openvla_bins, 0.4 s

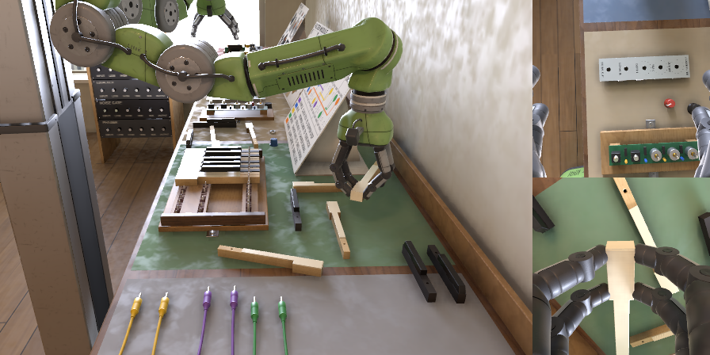R 174 18 869, 0 91 41, -90 -17 39, 15, tips 19 -16 145, 18 16 146, -18 15 145, -18 -16 145. L -177 -500 1622, 2 55 83, 100 2 -4, 126, tips 18 74 147, 18 -74 147, -18 -74 147, -18 74 147. Base. Camera 486, 0 -91 -42

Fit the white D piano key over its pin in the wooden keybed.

83 102 185 128 166 145 1 128 128 128 128 128 128 128 128 128 128 128 128 128 128 128 128 128 128 255 128 128 128 128 128 128 128 128 128 128 128 128 128 128 128
